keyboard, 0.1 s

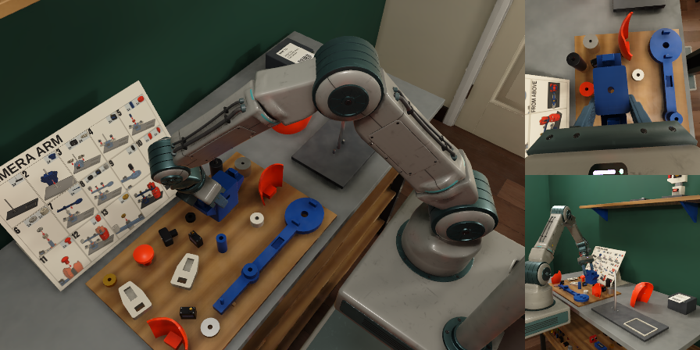R -114 815 593, 24 91 32, 79 0 -61, 54. Base. Camera 946, 0 78 63, 100 0 0

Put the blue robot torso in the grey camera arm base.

> r10 x10
